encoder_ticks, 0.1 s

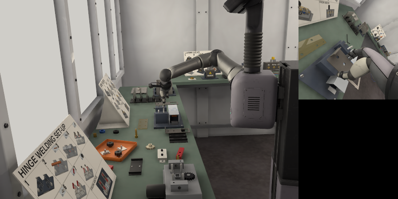R joints 131 60 41 102 -108 -87 112, 498 -356 982, 0 0 -100, 26 -96 0, 50, tips 12 9 105, 19 71 105, 5 71 105, -9 36 47. Torso joints 772. Base. Camera 131 1129 1403, 28 -93 -25, -96 -28 -5
3535,2725,2512,3211,814,1058,3328,50,12,9,105,19,71,105,5,71,105,-9,36,47,772,0,0,2048

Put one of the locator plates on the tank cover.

3510,2731,2524,3212,798,1061,3339,35,14,43,96,18,53,103,5,54,101,-9,36,47,773,0,0,2048
